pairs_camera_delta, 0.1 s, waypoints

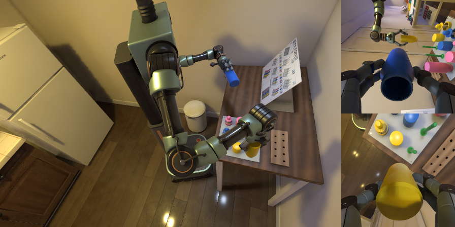R 371 150 755, 23 60 77, 93 -38 2, 48, tips 0 -32 145, 12 33 147, -12 33 146. L 347 -235 982, 10 77 -63, 23 60 77, 48, tips 0 33 145, 12 -31 147, -12 -33 146. Base. Camera 994, -23 -60 -77

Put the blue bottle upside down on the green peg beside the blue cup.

R: position x=+0 y=+0 z=+0 grip=-15 thumb thumb_x=+0 thumb_y=+15 thumb_z=-4 index index_x=+0 index_y=-13 index_z=-3 middle middle_x=+0 middle_y=-14 middle_z=-3 | L: position x=+0 y=+1 z=+0 rotation rx=+0.3 ry=+0.1 rz=+0.0 grip=-14 thumb thumb_x=+0 thumb_y=-17 thumb_z=-4 index index_x=+0 index_y=+14 index_z=-3 middle middle_x=+0 middle_y=+15 middle_z=-3 | base forward=-9 left=+2 turn_left=+7.4
